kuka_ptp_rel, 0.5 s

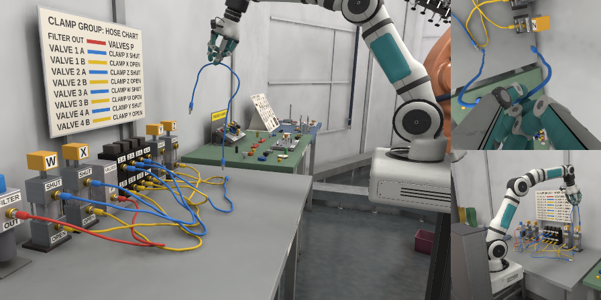R joints 9 23 60 3 75 50, 724 -85 445, 39 -1 -92, 48 -86 21, 16, tips 0 -10 149, -20 6 93, 17 23 147, -6 8 148, 12 4 124. Torso joints 670. Base. Camera 160 1069 393, 40 -89 -22, -91 -41 1

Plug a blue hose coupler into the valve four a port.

PTP_REL {A1 2.33, A2 2.17, A3 -2.56, A4 0.08, A5 -0.62, A6 9.54}
GRIP(1.1)
